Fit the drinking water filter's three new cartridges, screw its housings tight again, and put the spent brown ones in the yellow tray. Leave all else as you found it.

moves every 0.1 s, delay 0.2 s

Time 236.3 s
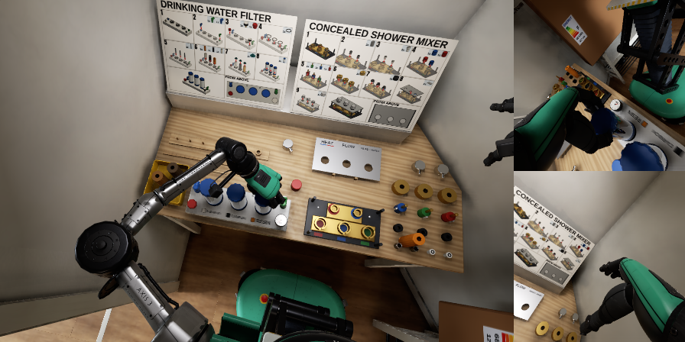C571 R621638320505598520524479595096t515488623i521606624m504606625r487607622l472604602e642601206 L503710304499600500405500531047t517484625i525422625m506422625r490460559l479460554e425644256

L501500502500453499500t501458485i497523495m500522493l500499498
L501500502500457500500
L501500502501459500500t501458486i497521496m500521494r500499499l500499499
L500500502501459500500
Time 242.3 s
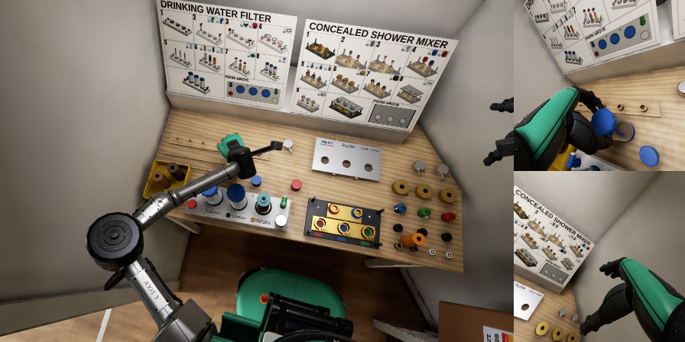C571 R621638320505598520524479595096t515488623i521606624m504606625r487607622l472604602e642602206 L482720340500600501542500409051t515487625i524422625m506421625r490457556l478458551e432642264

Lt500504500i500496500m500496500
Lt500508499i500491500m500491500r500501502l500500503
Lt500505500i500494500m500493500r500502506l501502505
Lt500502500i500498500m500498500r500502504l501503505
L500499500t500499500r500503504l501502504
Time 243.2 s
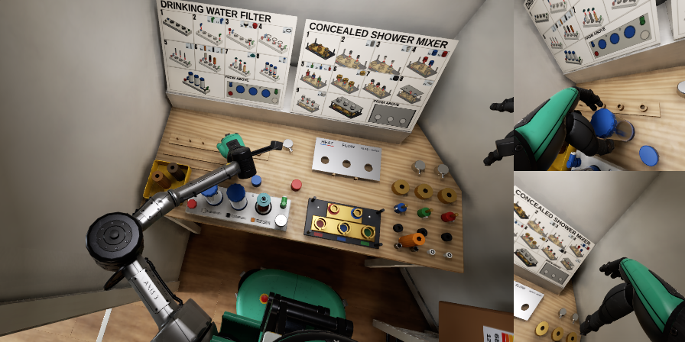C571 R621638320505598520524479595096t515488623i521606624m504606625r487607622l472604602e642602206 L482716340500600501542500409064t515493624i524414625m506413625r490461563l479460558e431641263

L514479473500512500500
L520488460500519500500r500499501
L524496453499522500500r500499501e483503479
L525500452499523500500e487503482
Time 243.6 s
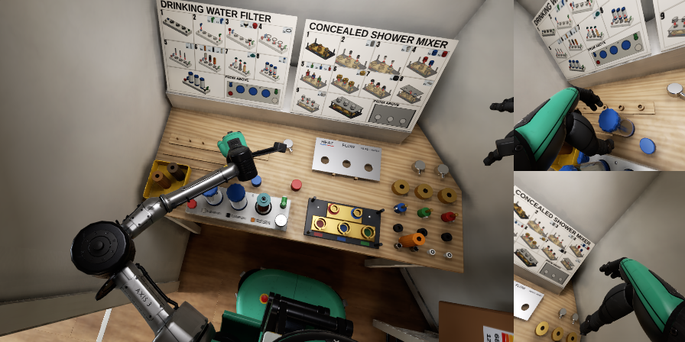C571 R621638320505598520524479595096t515488623i521606624m504606625r487607622l472604602e642602206 L487708331500600501529501404064t515493624i524414625m506413625r490461565l479461559e425641256

L524504455500521500500e489504485
L522506460500519500500
L517508468499516500500
L513509476499512500500
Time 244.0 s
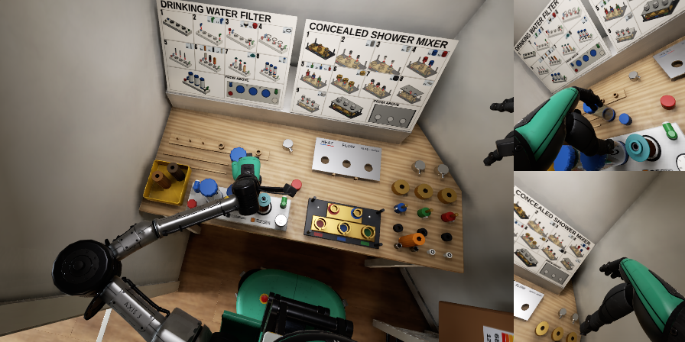C571 R621638320505598520524479595096t515488623i521606624m504606625r487607622l472604602e642602206 L497708312500600501498501400064t515493624i524414625m506413625r490460566l479461559e421643250

L508513486499507500500
L504518494
L501522499500501499500
L499524500
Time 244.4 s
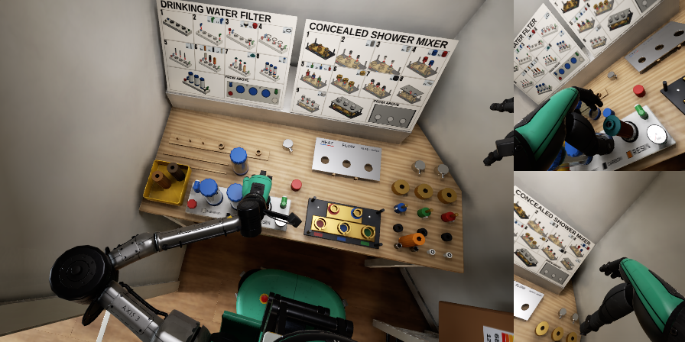C571 R621638320505598520524479595096t515488623i521606624m504606625r487607622l472604602e642602206 L502713303500600500482500402064t515493624i524414625m506413625r490460566l479461559e420644250

L499521500
L501515500
L501507500
hold
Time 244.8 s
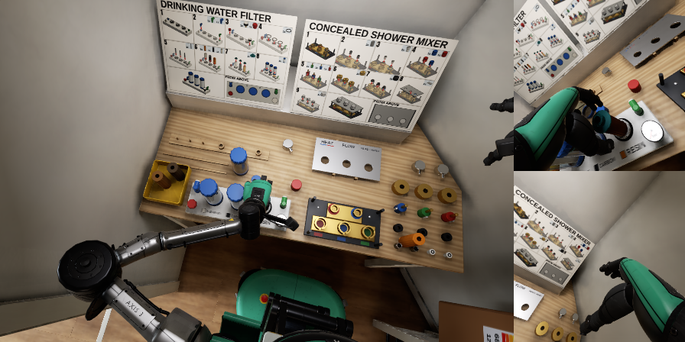C571 R621638320505598520524479595096t515488623i521606624m504606625r487607622l472604602e642602206 L502722303500600500482501402064t515493624i524414625m506413625r490460566l479461559e421646252

hold
Lt500495500i500505500m500504500
Lt500489500i500510500m500510500
L500500500t500487500i500512500m500512500
Lt500489500i500512500m500512500
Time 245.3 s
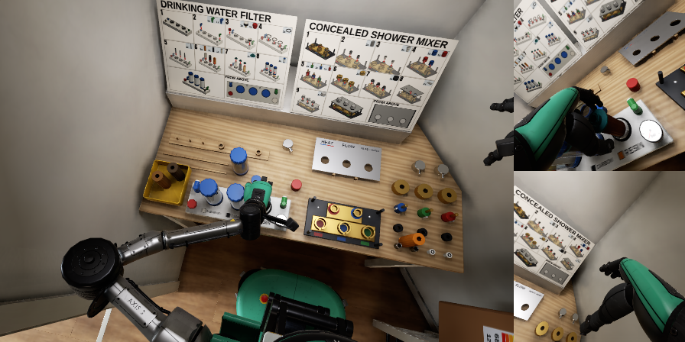C571 R621638320505598520524479595096t515488623i521606624m504606625r487607622l472604602e642602206 L502723303501600501482501402059t515491624i524417625m506416625r490460566l479461559e422646252

Lt500490500i500512500m500512500
Lt500491500i500505500m500511500
Lt500503500i500503500m500506500
Lt501496499i499504499m500502499
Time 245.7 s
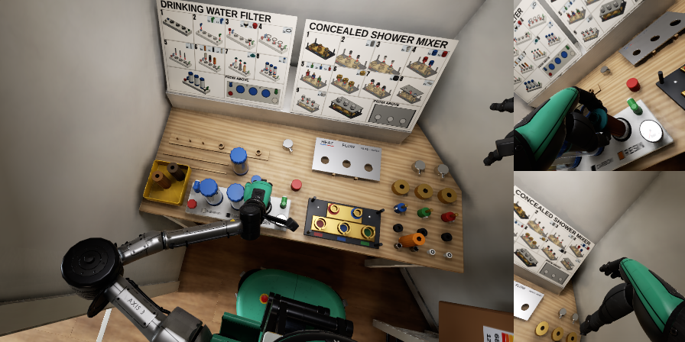C571 R621638320505598520524479595096t515488623i521606624m504606625r487607622l472604602e642602206 L502723303501600501482501402032t515478624i524431626m506431626r490460566l479461559e422646252

Lt501489497i499506498m500504497r500500498l500500498
Lt501485497r500500497l501500497
L500495500i499506499m500505498
L500485499i499507499r500500497l501499498
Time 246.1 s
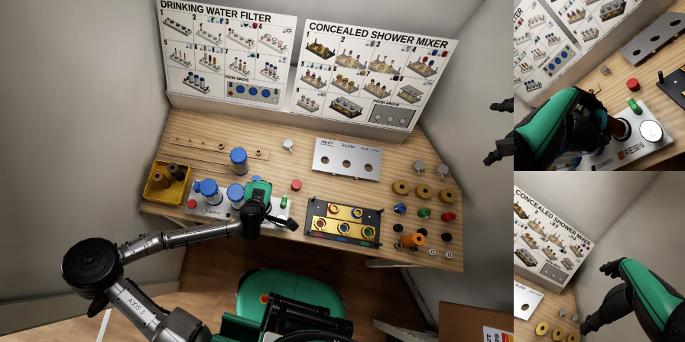C571 R621638320505598520524479595096t515488623i521606624m504606625r487607622l472604602e642602206 L502723303501600501482501402030t515478624i524432625m506433625r490460564l479461558e422646252

L501475499r500500497l500500498
L500469500l500500498
L500467500t501486497i499508498m500506498r500500497l500500498
L499466501t501484497i499509498m500507498l500499498
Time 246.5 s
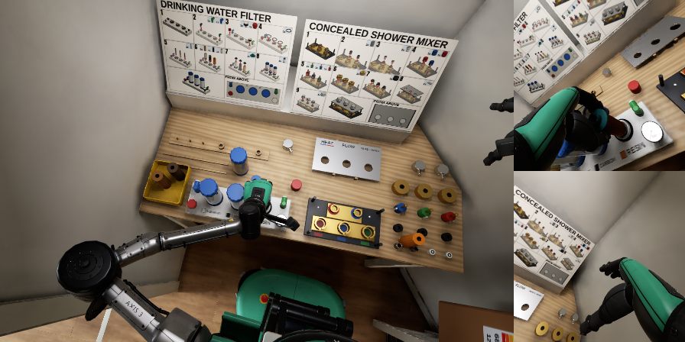C571 R621638320505598520524479595096t515488623i521606624m504606625r487607622l472604602e642602206 L502716303501600501482501402030t515478624i524432626m506433625r491460561l479460555e420645249

L499466501t501482496i499510497m500508497r500499497l500499498
L499466501l500499498
L499465500t501483496
L496462500r499499499l500499499
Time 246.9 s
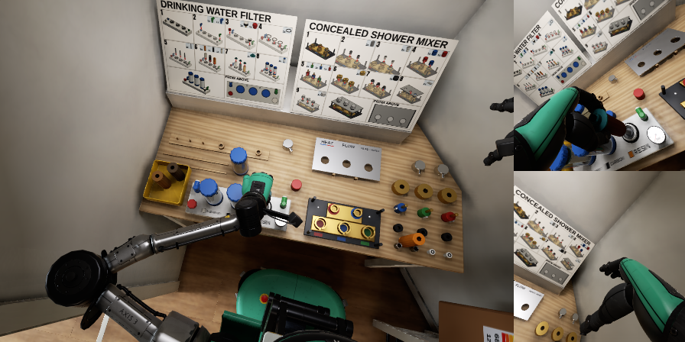C571 R621638320505598520524479595096t515488623i521606624m504606625r487607622l472604602e642602206 L502702304501600501482501402029t515477624i525433625m507433625r491460558l479459553e418643246

L489462501
L475467503
L462477505r500498499
L452490507
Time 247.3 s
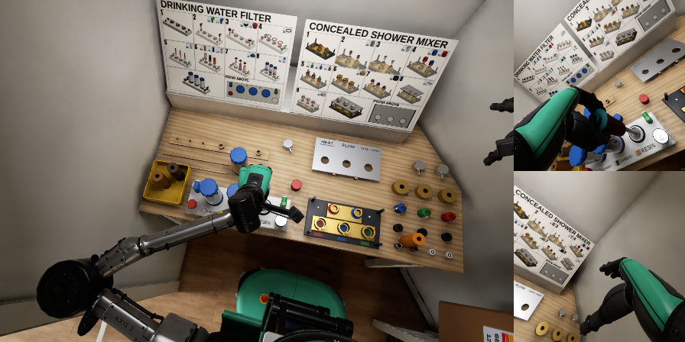C571 R621639320505598520524479595096t515488623i521606624m504606625r487607622l472604602e642602206 L497684304501600501482501402029t515477624i525433625m507433625r490459557l478458551e416643241

L446499508
L445504509e491523462
L446505508e496522469
L446505508
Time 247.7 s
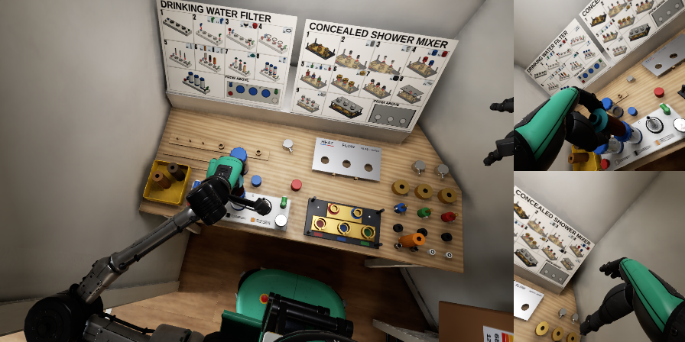C571 R621638320505598520524479595096t515488623i521606624m504606625r487607622l472604602e642602206 L477682307501600501482501402029t515477624i525433625m507433625r490457556l478458551e410652224

L445505507
L444505506500500501500
L444505506e501511484
L446505507
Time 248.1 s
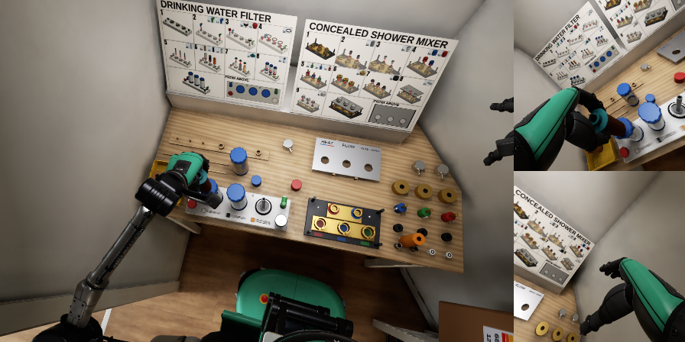C571 R621638320505598520524479595096t515488623i521606624m504606625r487607622l472604602e642602206 L451685310501600500482500402029t515477624i525433625m507433625r490457556l478458551e409658213

L450509507
L456519506
L466527505t503482496m499507498
L480531502e501505494
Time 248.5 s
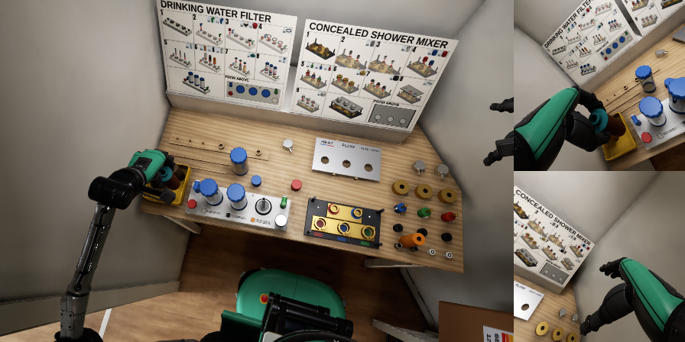C571 R621638320505598520524479595096t515488623i521606624m504606625r487607622l472604602e642602206 L431688313501600500482500402029t515477624i525433625m507433625r490457556l478458551e410660209

L492529500e501505495
L498521500e501504497
L501513500
L501505500
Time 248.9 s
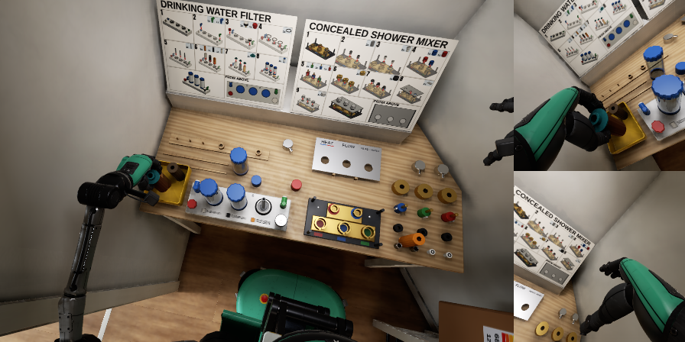C571 R621638320505598520524479595096t515488623i521606624m504606625r487607622l472604602e642602206 L423701313500600500482500402029t516477624i525433625m506433625r490457556l478458551e410662207

hold
hold
L500508499
L499518499501500499500t501483496
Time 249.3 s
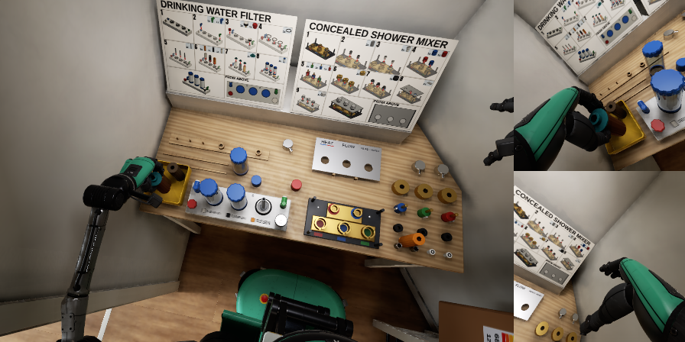C571 R621638320505598520524479595096t515488623i521606624m504606625r487607622l472604602e642602206 L423703314500600501482501402029t516477624i525433625m506433625r490457556l478458551e410662207

L499529499
L500536500e501503501
L500538501e501504503
L500535501
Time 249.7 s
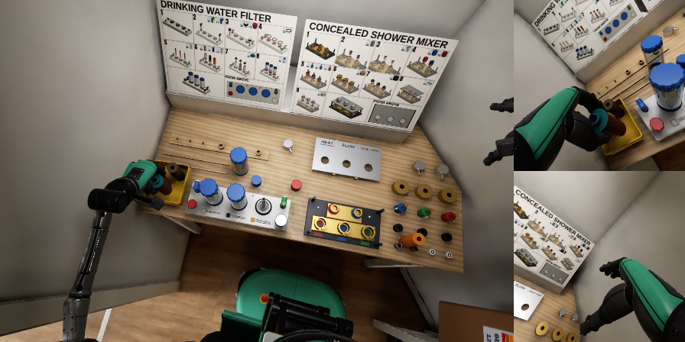C571 R621638320505598520524479595096t515488623i521606624m504606625r487607622l472604602e642602206 L423713313501600501482501402029t516477624i525433625m506433625r490457556l478458551e410663206

L500530499
L500523499
L499516499e498492505
L500510499
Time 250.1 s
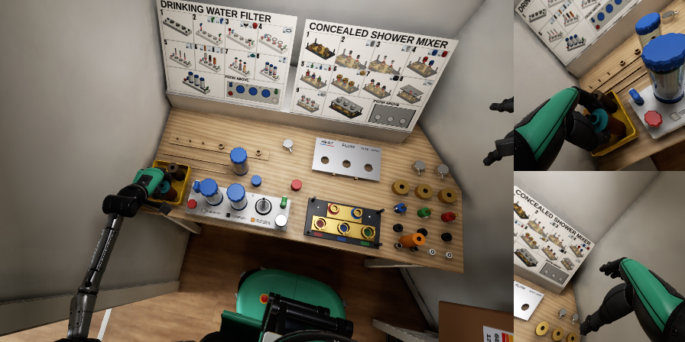C571 R621639320505598520524479595096t515488623i521606624m504606625r487607622l472604602e642601206 L423728314501600501482501402029t516477624i525433625m506433625r490457556l478458551e410662208

hold
hold
hold
hold
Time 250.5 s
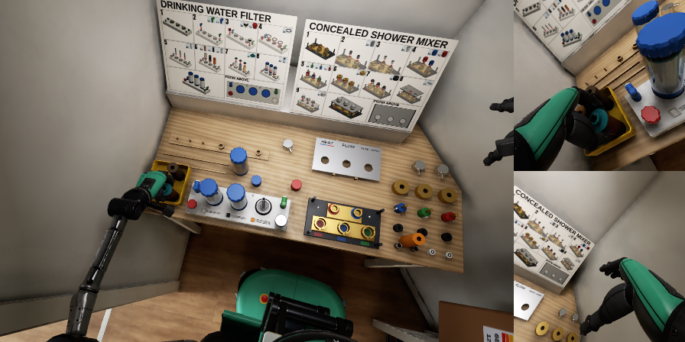C571 R621638320505598520524479595096t515488623i521606624m504606625r487607622l472604602e642602206 L423731313501600501482501402029t516477624i525433625m506433625r490457556l478458551e410660209

L500500500t500491498i499505499m500504499
Lt500499500i500501500m500501500
Lt500501500i500499500m500499500
Lt500501500i500498500m500498500
Lt500501500i500498500m500498500
Lt500502500i500497500m500497500
Lt500508500i500491500m500491500r500501504l500502502
Lt500510500i499488500m500488500l500501503
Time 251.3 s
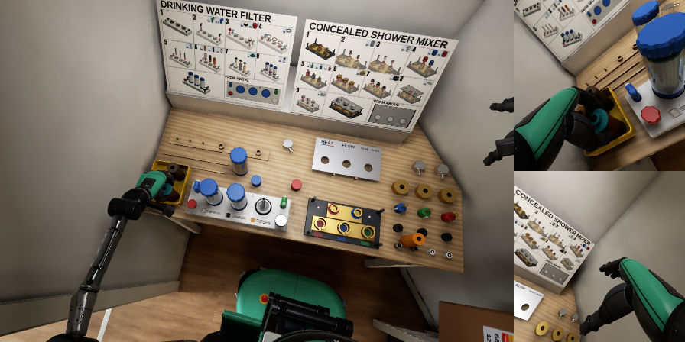C571 R621638320505598520524479595096t515488623i521606624m504606625r487607622l472604602e642602206 L423731313501600501482502402035t515480624i525430626m506430626r490457556l478458551e410660209

Lt500507500r500502507l501502506
hold
Lr500500503l500500503
Lr500500502l500500502
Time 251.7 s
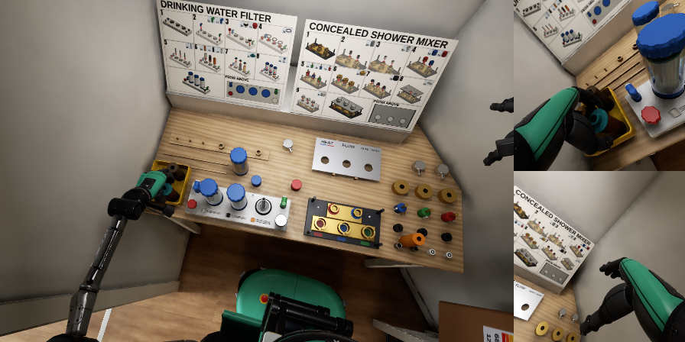C571 R621638320505598520524479595096t515488623i521606624m504606625r487607622l472604602e642602206 L423731313501600501482502402056t515489624i524418626m506418626r490459563l479461557e410660209

L500494499r500500502
L501483499t500499500
L502470499r500501501l500500501
L503457500
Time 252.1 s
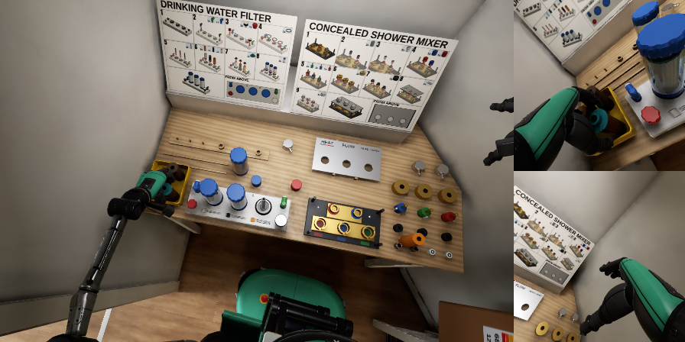C571 R621638320505598520524479595096t515488623i521606624m504606625r487607622l472604602e642602206 L423729313501600501482502402056t515489624i524418626m506418626r490459565l479461559e410660208

L511453499499502500500e500500494
L524458496499504500500e500500497
L537467494500505500500
L545477492500507500500e500499503
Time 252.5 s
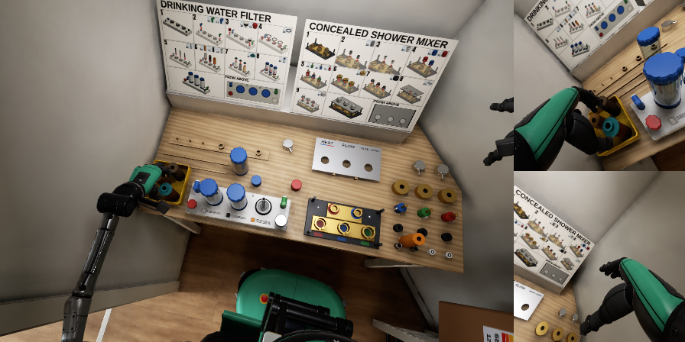C571 R621638320505598520524479595096t515488623i521606624m504606625r487607622l472604602e642602206 L429710312501600501479502402056t515489624i524418626m506418626r490460566l478461560e410660205

L550485491499508500500e499499505
L552491491499508500500e499497510
L553496490499507500500e499494514
L552498490500507500500e499493515
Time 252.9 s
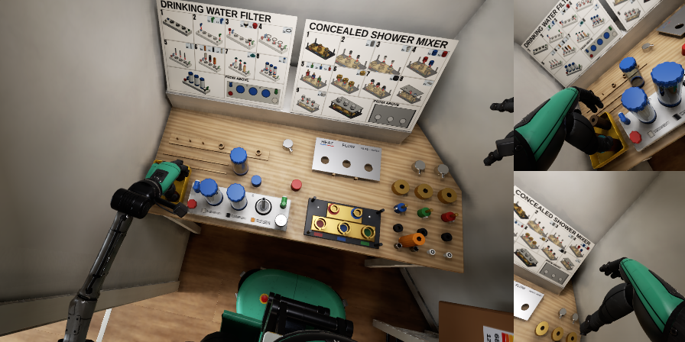C571 R621638320505598520524479595096t515488623i521606624m504606625r487607622l472604602e642602206 L449703309501600501469501405056t515489624i524418626m506418626r490460566l478461560e410659208

L552501490500508499500e499494517
L553501489500508499500e500491522
L553503488500508500500e501490526
L554505488500508500500
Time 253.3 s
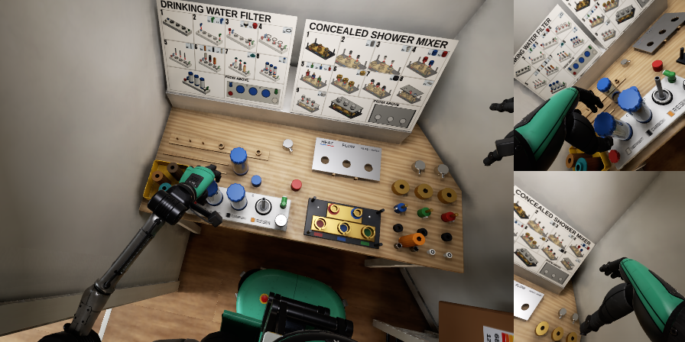C571 R621638320505598520524479595096t515488623i521606624m504606625r487607622l472604602e642602206 L472702305501600501459501409056t515489624i524418626m506418626r490460566l478461560e409656216

L554505489500508499500
L554505489500508499500
L553504490500508500500
L552502490500508500500
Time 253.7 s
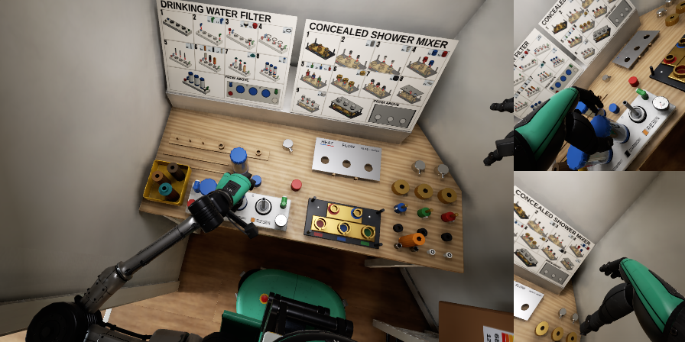C571 R621638320505598520524479595096t515488623i521606624m504606625r487607622l472604602e641602206 L495705300501600501448501415056t515489624i524418626m506418626r490460566l478461560e412650232

L553502489500508499500e525482548
L554503489500507499500e532480548
L554503490500507500500e538481548
L553504489500508500500e540486543
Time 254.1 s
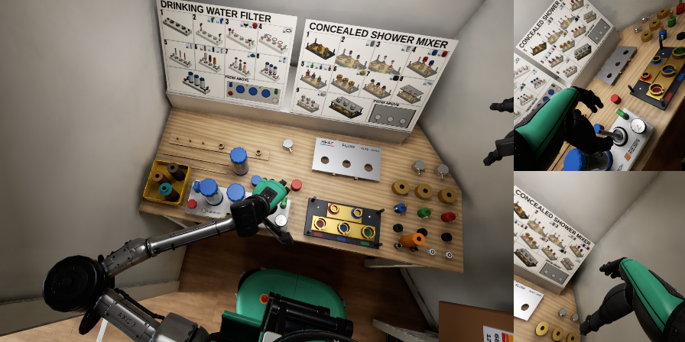C571 R621638320505598520524479595096t515488623i521606624m504606625r487607622l472604602e641602206 L516706296501600500439501420056t515489624i524418626m506418626r490460566l478461560e423641253

L553503488500508499500e543491538
L553503488500508499500e545493534
L553503488500508499500e549495530
L554504488501507499500
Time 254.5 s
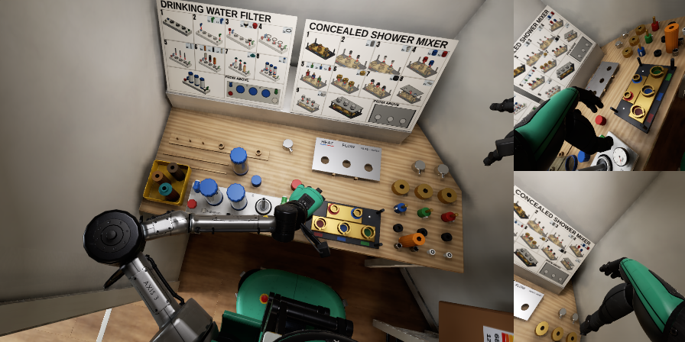C571 R621638320505598520524479595096t515488623i521606624m504606625r487607622l472604602e641602206 L539708292500600500431500428056t515489624i524418626m506418626r490460566l478461560e442637271

L554503489501507500500
L555501491500508500500
L555501492500508499500e551502512
L554502492500508499500e552500507
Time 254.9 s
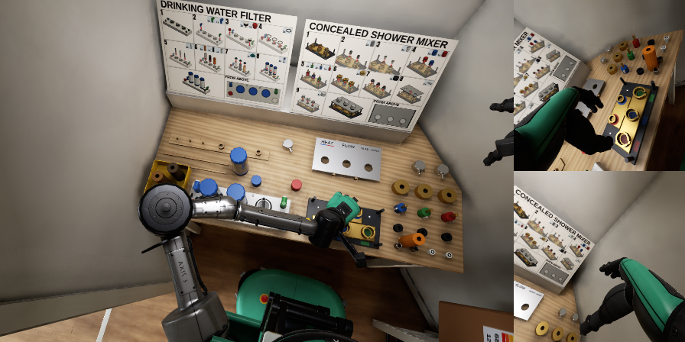C571 R621638320505598520524479595096t515488623i521606624m504606625r487607622l472604602e641602206 L562709287500600500423500436056t515489624i524418626m506418626r490460566l478461560e465637281

L552504490501508499500
L552505489501507499500
L552508489500507499500
L553508491500508499500e547511494
